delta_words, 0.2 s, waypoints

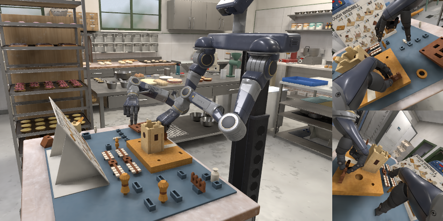R -156 426 1223, 1 95 -31, 5 -31 -95, 96, tips 15 -12 123, 23 106 124, 6 106 125, -10 40 66, -21 39 60. L -12 471 1203, -10 97 22, 89 -1 46, 4, tips 15 -36 124, 24 -55 125, 7 -55 125, -10 -43 56, -22 -41 51. Base. Camera 1448, 0 28 96, 100 -1 0

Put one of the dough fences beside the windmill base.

R right 0t500500500i500500500r500500500l500500500 L down 7 close 4t501491497i499504499m500504498r500500500l500500500 B500500500
